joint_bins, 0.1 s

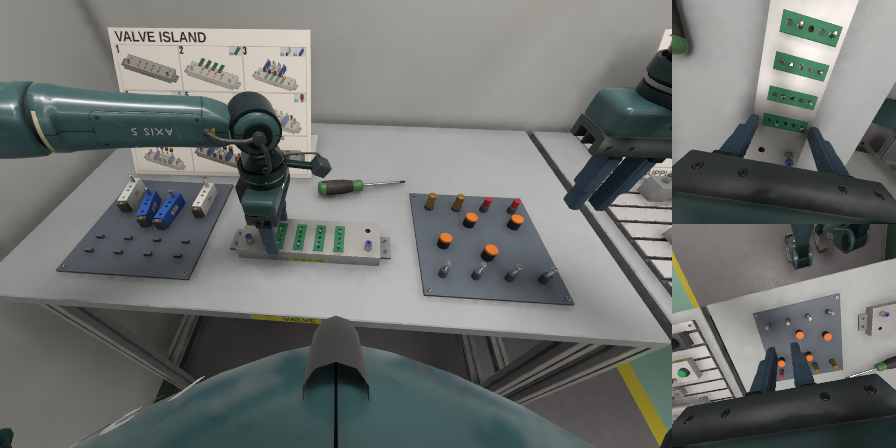R joints 138 68 -121 119 -69 95 -129, 363 -306 191, 0 0 -100, 7 100 0, 20. L joints 97 31 -105 101 -86 78 -25, 447 107 34, 0 1 -100, -100 7 0, 69. Torso joints 358. Base. Head 0 48. Camera 108 0 428, 67 0 -74, 0 -100 0

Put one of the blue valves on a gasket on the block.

128 128 128 128 128 128 128 46 131 131 130 128 131 131 138 160 128 128 128 128 128 128
